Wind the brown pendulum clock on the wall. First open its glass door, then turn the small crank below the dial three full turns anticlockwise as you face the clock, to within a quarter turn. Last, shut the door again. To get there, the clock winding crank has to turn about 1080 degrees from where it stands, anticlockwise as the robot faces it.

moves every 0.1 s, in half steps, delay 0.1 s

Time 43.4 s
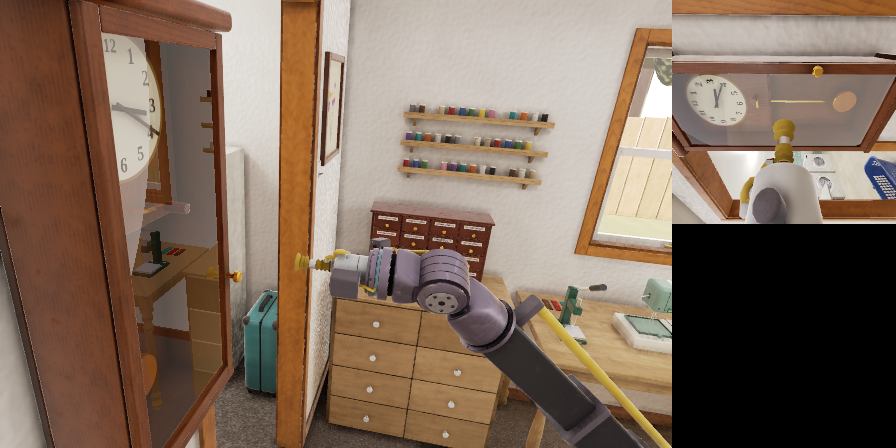C520 R487560374403500523504598518040e556578371

hold
hold
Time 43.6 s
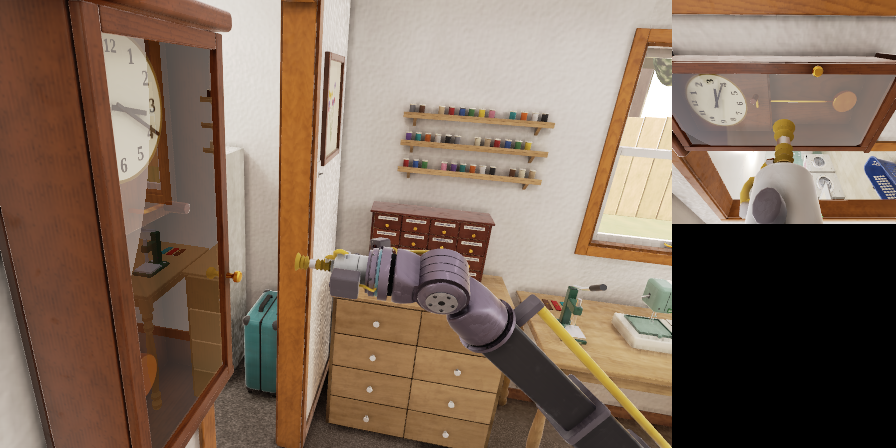C520 R487560374403500523504598518040e555578371

hold
hold
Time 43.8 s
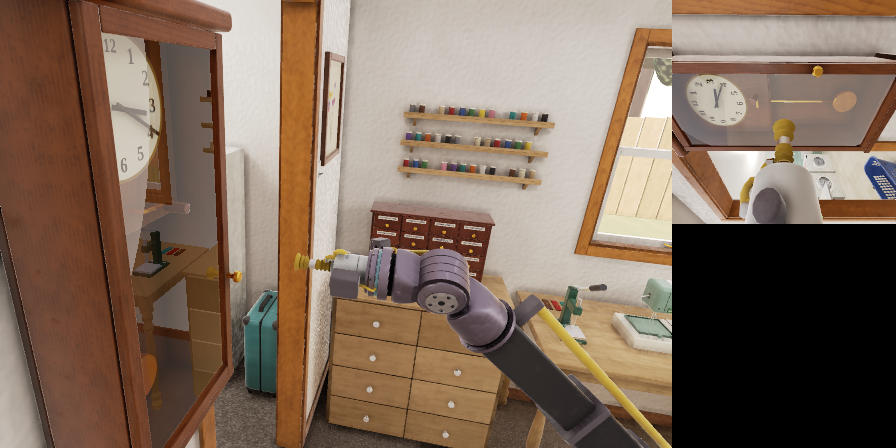C520 R487560374403500523504598518040e555578371

hold
hold
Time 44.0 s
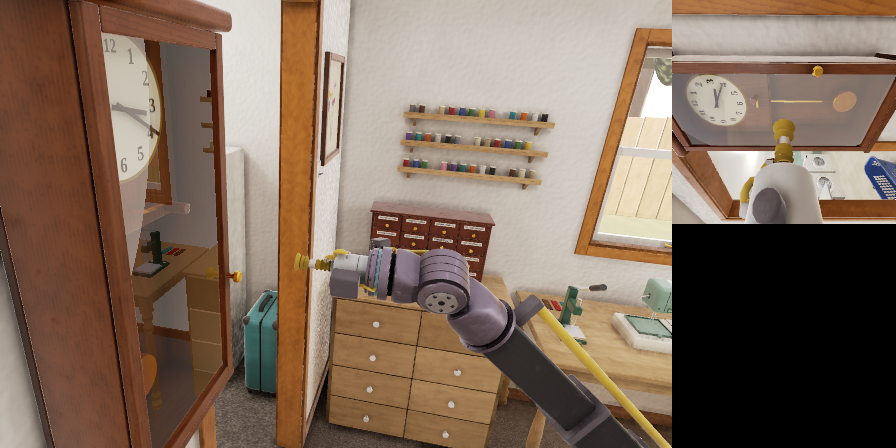C520 R487560374403500523504598518040e555578371

done
